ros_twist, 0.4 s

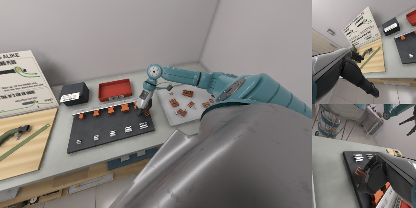R 376 -271 33, 1 0 -100, -4 100 0, 12, tips 17 27 106, 18 65 107, 6 44 69. L 462 226 227, 0 0 -100, -100 0 0, 96, tips 15 12 123, 21 -106 124, 4 -106 125. Base. Head -49 52. Camera 110 -57 528, 41 -47 -78, -75 -66 0

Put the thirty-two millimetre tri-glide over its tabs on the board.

right_twist: {linear: {x: 0.000, y: 0.000, z: 0.004}, angular: {x: 0.00, y: 0.00, z: 0.00}}
right_gripper: {position: 0.011}
right_thumb: {thumb_x: -0.002, thumb_y: -0.001, thumb_z: 0.001}
right_index: {index_x: 0.000, index_y: 0.000, index_z: 0.000}
right_middle: {middle_x: 0.000, middle_y: 0.000, middle_z: 0.000}
left_twist: {linear: {x: 0.000, y: 0.000, z: 0.000}, angular: {x: 0.00, y: 0.00, z: 0.00}}
left_gripper: {position: 0.096}
left_thumb: {thumb_x: 0.000, thumb_y: 0.000, thumb_z: 0.000}
left_index: {index_x: 0.000, index_y: 0.000, index_z: 0.000}
left_middle: {middle_x: 0.000, middle_y: 0.000, middle_z: 0.000}
cmd_vel: {linear: {x: 0.000, y: 0.000}, angular: {z: 0.000}}
head: {pan: 0.00, tilt: 0.00}
